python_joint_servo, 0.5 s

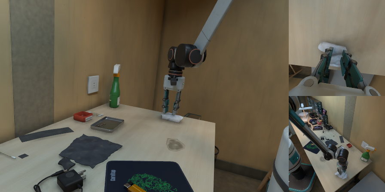R joints 7 54 143 0 90 -137, 694 -78 52, 0 0 -100, 76 65 0, 33. Torso joints 112. Camera -51 430 296, 88 -43 -21, -42 -90 10
arm.servo_j([0.118, 0.940, 2.503, 0.002, 1.567, -2.393])
arm.gripper.move(0.033)
torso.move(0.112)

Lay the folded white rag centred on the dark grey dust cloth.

arm.servo_j([0.118, 0.994, 2.543, 0.002, 1.568, -2.392])
